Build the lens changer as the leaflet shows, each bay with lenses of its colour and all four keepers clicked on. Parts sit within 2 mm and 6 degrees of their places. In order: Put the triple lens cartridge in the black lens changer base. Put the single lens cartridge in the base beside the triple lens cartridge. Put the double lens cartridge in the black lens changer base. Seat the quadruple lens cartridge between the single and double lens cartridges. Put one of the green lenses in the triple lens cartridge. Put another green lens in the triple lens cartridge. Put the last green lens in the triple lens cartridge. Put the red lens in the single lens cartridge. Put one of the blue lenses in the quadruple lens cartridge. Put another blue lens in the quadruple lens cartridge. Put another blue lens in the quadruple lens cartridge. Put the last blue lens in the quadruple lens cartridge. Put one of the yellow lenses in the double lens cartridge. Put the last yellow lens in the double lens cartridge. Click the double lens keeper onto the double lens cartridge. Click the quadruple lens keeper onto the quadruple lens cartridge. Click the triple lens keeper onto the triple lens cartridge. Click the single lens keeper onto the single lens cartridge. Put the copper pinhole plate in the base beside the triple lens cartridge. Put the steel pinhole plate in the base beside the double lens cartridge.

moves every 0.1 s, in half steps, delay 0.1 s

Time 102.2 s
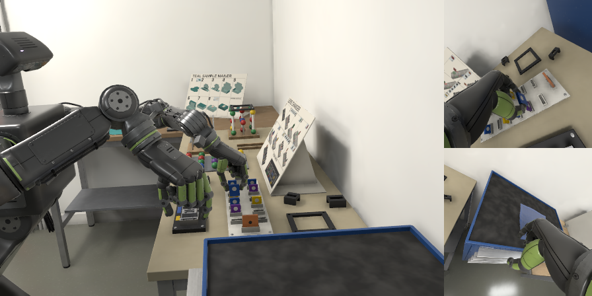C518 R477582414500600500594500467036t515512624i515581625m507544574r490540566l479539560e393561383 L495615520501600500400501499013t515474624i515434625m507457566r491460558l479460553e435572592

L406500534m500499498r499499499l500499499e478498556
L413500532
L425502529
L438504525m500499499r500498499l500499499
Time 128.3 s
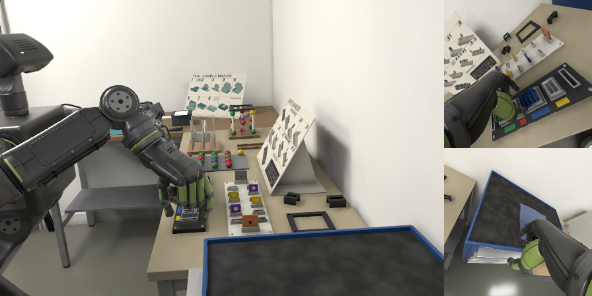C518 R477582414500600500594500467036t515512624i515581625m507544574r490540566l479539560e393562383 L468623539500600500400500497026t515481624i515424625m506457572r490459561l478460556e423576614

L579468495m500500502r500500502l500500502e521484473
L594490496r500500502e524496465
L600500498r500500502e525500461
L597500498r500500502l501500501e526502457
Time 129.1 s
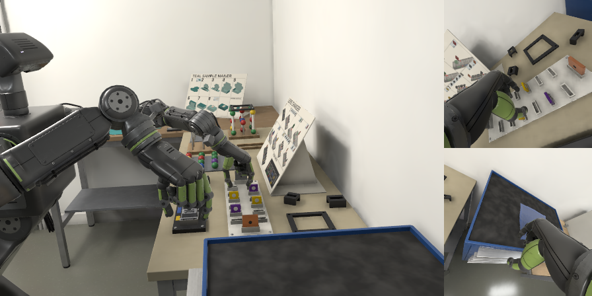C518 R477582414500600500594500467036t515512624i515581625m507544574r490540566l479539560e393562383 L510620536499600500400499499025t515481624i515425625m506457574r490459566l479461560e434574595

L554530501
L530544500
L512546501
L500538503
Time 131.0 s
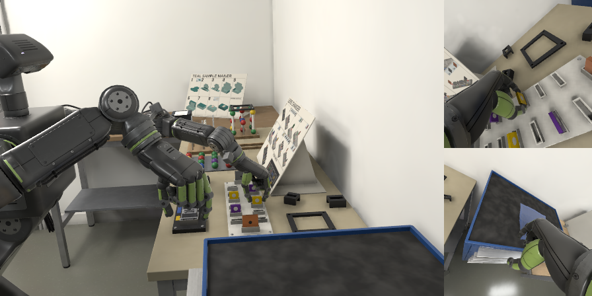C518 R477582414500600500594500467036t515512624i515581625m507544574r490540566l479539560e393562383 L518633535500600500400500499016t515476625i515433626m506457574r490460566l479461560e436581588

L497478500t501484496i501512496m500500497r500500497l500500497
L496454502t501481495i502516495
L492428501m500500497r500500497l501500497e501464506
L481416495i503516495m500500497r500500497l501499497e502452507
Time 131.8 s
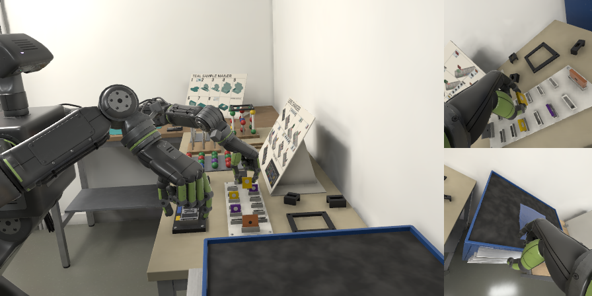C518 R477582414500600500594500467036t515512624i515581625m507544574r490540566l479539560e393562383 L506615531501600500400501499013t515473624i516434625m506456567r490460560l479461554e434571595

L402498470499498502500
L405498470m500499498l500499499
L409500471
L417500474m500499498r499499499l500499499e501496498
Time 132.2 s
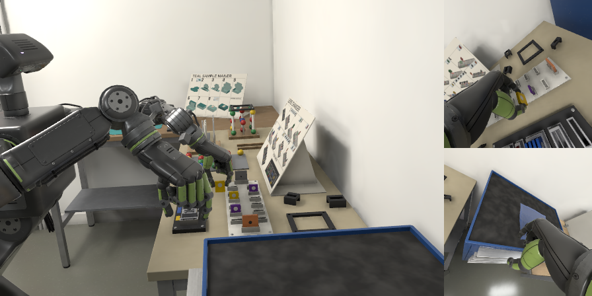C518 R477582414500600500594500467036t515512624i515581625m507544574r490540566l479539560e393562383 L485615525501600500400501499013t515473624i516434625m506456564r490459557l479460552e433572598

L426502479
L436502481
L451508485r500498499l500499499
L464512491
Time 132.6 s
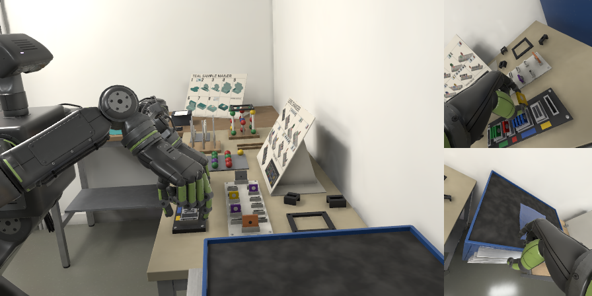C518 R477582414500600500594500467036t515512624i515581625m507544574r490540566l479539560e393562383 L470616520501600500400501498014t515473624i516434625m506455563r490459557l478459551e434572597

L479514494
L488512499
L494506501
hold
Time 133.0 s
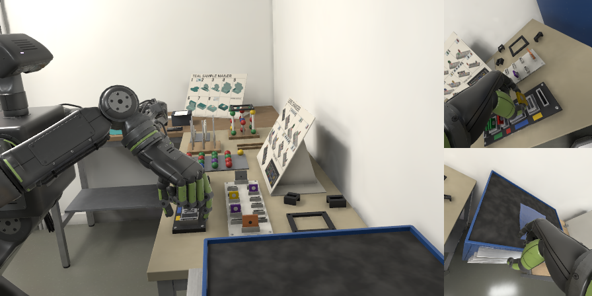C518 R477582414500600500594500467036t515512624i515581625m507544574r490540566l479539560e393562383 L466619519500600500400500498014t515473624i516434625m506455563r490457556l478458551e434573596

hold
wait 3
Lt503483495i501516495
hold
hold
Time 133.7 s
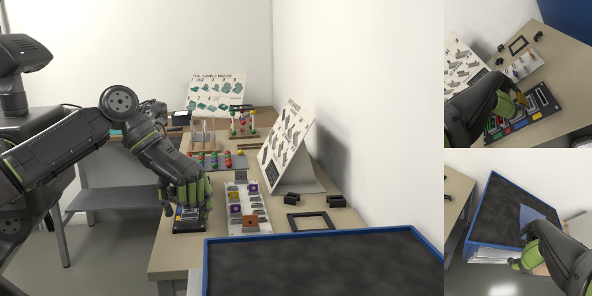C518 R477582414500600500594500467036t515512624i515581625m507544574r490540566l479539560e393562383 L466619519500600500400500498014t516473624i515434625m506455563r490457556l478458551e434573596

L499506502
L499514502
L498518503
L496518502
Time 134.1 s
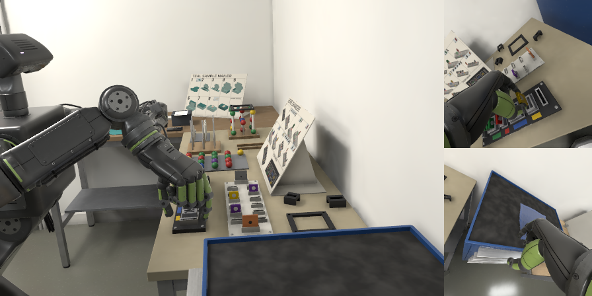C518 R477582414500600500594500467036t515512624i515581625m507544574r490540566l479539560e393562383 L466620519500600500400500498014t517473624i515434625m506455563r490457556l478458551e434574596

L497518500
L499518502
L498520503
L498522503t500483495e500508497
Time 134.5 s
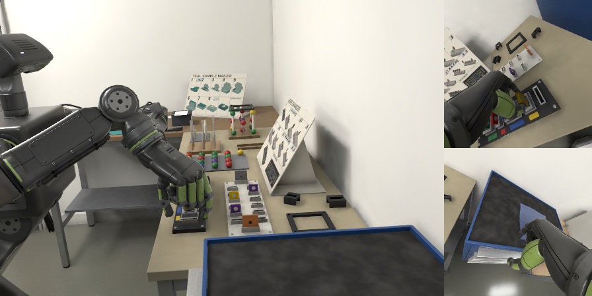C518 R477582414500600500594500467036t515512624i515581625m507544574r490540566l479539560e393562383 L466625519500600500400500499014t517473624i515434625m506455563r490457556l478458551e433578596

L499520502e500504500
L499518502
L499510502
hold
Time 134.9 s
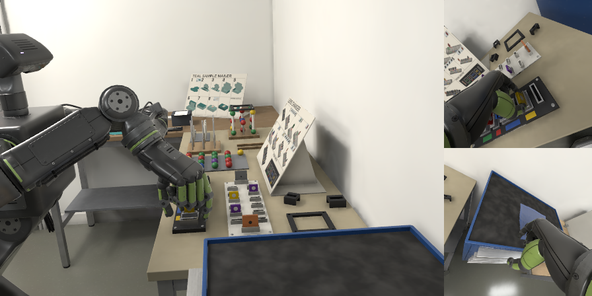C518 R477582414500600500594500467036t515512624i515581625m507544574r490540566l479539560e393562383 L466630519500600500400500499014t516473624i515434625m506455563r490457556l478458551e433579596

hold
L498502503t500491498i501508498
L498504503t501500500i500501500
Lt500502500i500498500
Lt500504500i500496500
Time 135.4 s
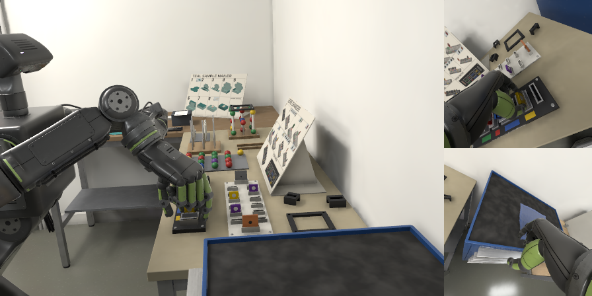C518 R477582414500600500594500467036t515512624i515581625m507544574r490540566l479539560e393562383 L466630519501600500400501499016t515475624i515433625m506455563r490457556l478458551e433579596

Lt500506500i500493500m500500502r500501502l500501501
L498496503t500506500i500493500m500501507r500503503l501503503
L499476502t500506500i500494500m500502508r500501505l501502505
L504454505t500502500i500499500m500501507r500501503
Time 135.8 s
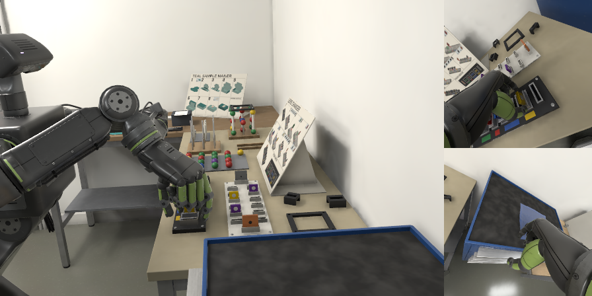C518 R477582414500600500594500467036t515512624i515581625m507544574r490540566l479539560e393562383 L466630519500600500400500498025t515480624i515426625m506456567r490459558l478460553e433578596

L523446523m500500505r500499505l500500502
L547452544t500499500r500501505l500500503
L565472560
L573492569r500500502l500500503e482492534
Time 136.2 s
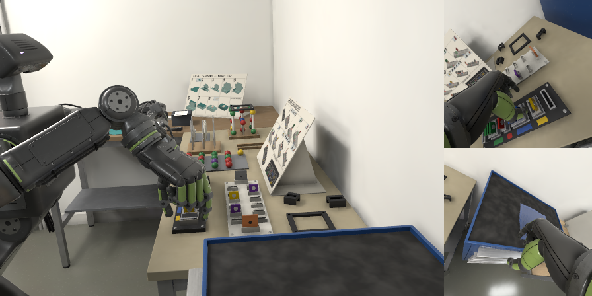C518 R477582414500600500594500467036t515512624i515581625m507544574r490540566l479539560e393562383 L472620523500600500400500498026t515482624i515425625m506457573r490459563l478461556e432574600

L578500569m500500501r500500501e482492534
L576502568
L571504565l501500501
L564506559
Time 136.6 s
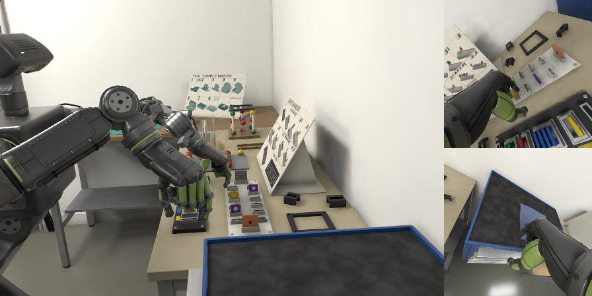C518 R477583414500600500594500467036t515512624i515581625m507544574r490540566l479539560e393562383 L489620538499600500400499499025t515481624i515425625m506457574r490460566l478461559e428573607

L544526544
L527544528
L512548514501502498500
L502540504
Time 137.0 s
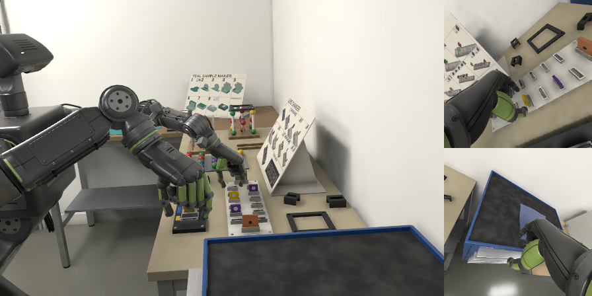C518 R477582414500600500594500467036t515512624i515581625m507544574r490540566l479539560e393562383 L501627548499600500400499499025t515481624i515425625m506457574r490460566l479461560e427578609

L497526500
L497516500
L497506500
hold
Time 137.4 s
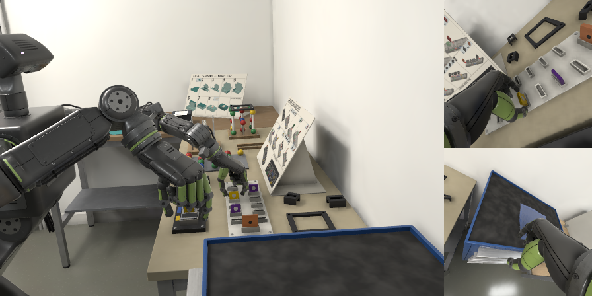C518 R477582414500600500594500467036t515512624i515581625m507544574r490540566l479539560e393562383 L501633548500600500400500500025t515481624i515425625m506457574r490460566l479461560e427580608

hold
L498498503
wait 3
Lt500496500i500504500
L497500500
Lt500496500i500504500
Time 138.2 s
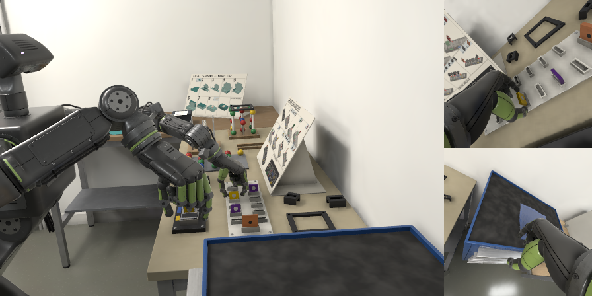C518 R477582414500600500594500467036t515512624i515581625m507544574r490540566l479539560e393562383 L501633548500600500400500499023t515479624i515427625m506457574r490460566l479461560e427580609

Lt500496500i500504500
L498498503i500504500
Lt500497500i500504500
Lt500496500i500504500
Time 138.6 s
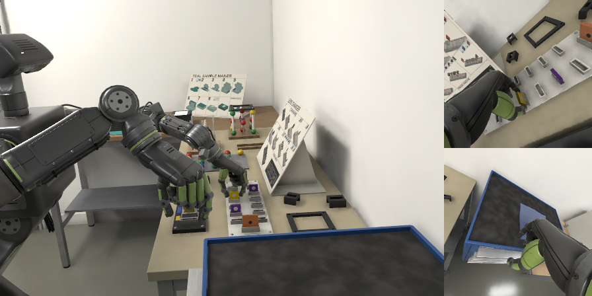C518 R477582414500600500594500467036t515512624i515581625m507544574r490540566l479539560e393562383 L500633548500600500400500499016t515475624i515431625m506457574r490460566l479461560e427580609

L499494502t500501500i500501500
L499478502t500495499i501506499m500500499r500500499l500500499
L497456500t501488497i502512497m500500497r500500497l500500497e502476501
L494428498t501483495i502516495e502464501
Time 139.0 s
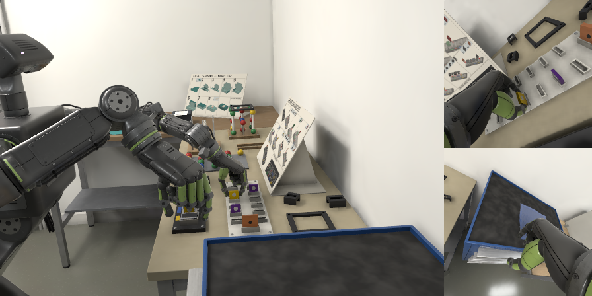C518 R477582414500600500594500467036t515512624i515581625m507544574r490540566l479539560e393562383 L500631548500600500400500499015t515475624i515433625m506457574r490460565l479461559e427578609

Re502502501 L484414491m500500497r500500497l501500497e501456498
L461434472t501483496i502516495m500500497r500500497l501499498
L434466452m500500497l501499498
L424482442m500500497r500500497l500500498
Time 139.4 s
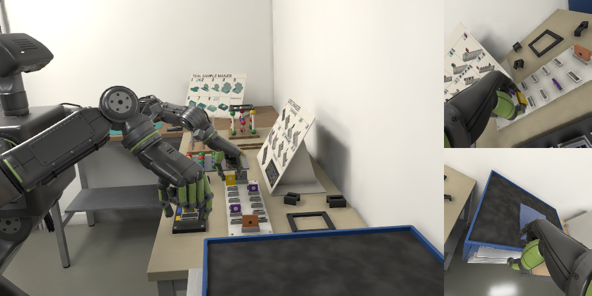C518 R477582414500600500594500467036t515512624i515581625m507544574r490540566l479539560e393562383 L494616543500600500400500499013t515473624i515434625m506457570r490460561l479460555e427571609

L419496441m500500497l500500498
L424498445m500500497r500499497l500500498
L432500448e517494475
L440500454m500500497r500499498l500499498
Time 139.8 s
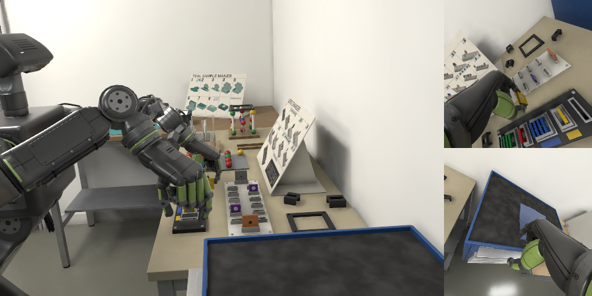C518 R477582414500600500594500467036t515512624i515581625m507544574r490540566l479539560e393562383 L479615532501600501400501499013t515473624i515434625m507457566r490460559l479460553e429571606

L450500464
L459506474m500499498r499499498
L469512481
L481514488
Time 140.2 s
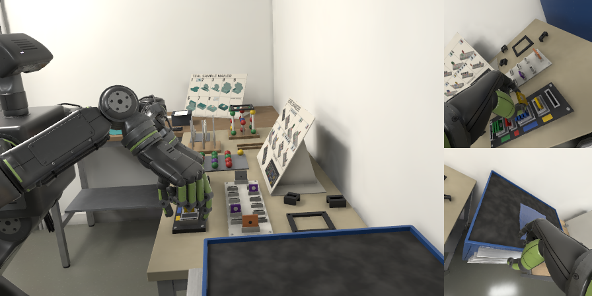C518 R477582414500600500594500467036t515512624i515581625m507544574r490540566l479539560e393562383 L467616523500600500400500499013t515473624i515434625m507456563r490458556l478459551e432571600

L492512497
L496506499
hold
hold
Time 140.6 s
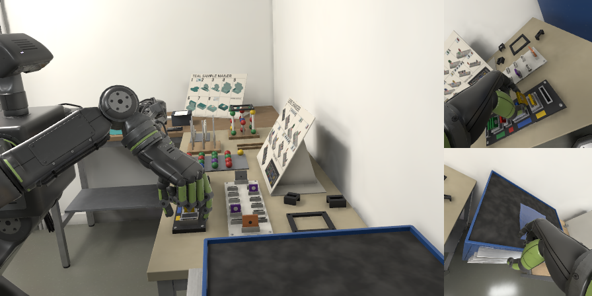C518 R477582414500600500594500467036t515512624i515581625m507544574r490540566l479539560e393562383 L466619522500600501400500499014t515473624i515434625m507456563r490458556l478459551e433572599

hold
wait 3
L498506503
L498514503
L499518502
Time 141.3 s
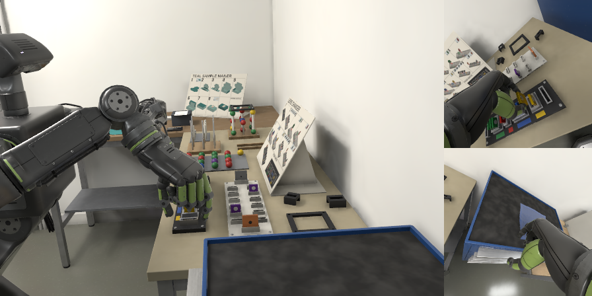C518 R477582414500600500594500467036t515512624i515581625m507544574r490540566l479539560e393562383 L466620522500600500400500500014t515473624i515434625m507456563r490458556l478459551e433574599

L499518502
L496520502
L496520502
L499518502
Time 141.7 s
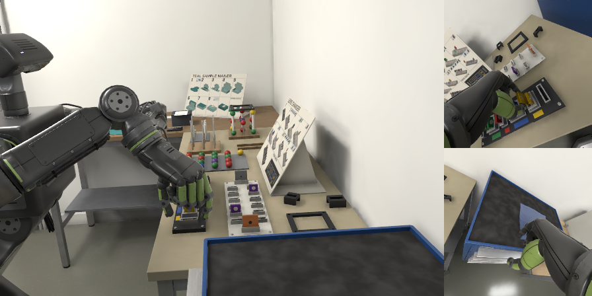C518 R477582414500600500594500467036t515512624i515581625m507544574r490540566l479539560e393562383 L466625522500600501400500499014t515473624i515434625m507456563r490458556l478459551e432576599

L499520502
L499522502e500506500
L498520503
hold
